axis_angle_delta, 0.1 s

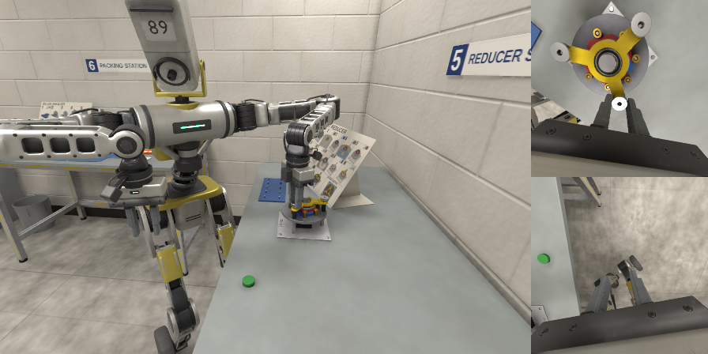R 300 -200 148, 0 0 -100, -44 -90 0, 34. L 351 211 119, 0 0 -100, 98 -18 0, 25. Base. Camera 866 -265 485, -76 54 -38, 58 82 1

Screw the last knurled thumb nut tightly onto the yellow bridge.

right position: 0.0 0.0 0.0
left position: 0.0 0.0 -0.2; rotation: 0.00 0.00 -1.00 30.0; gripper: 1.4
base: 0.0 0.0 0.0
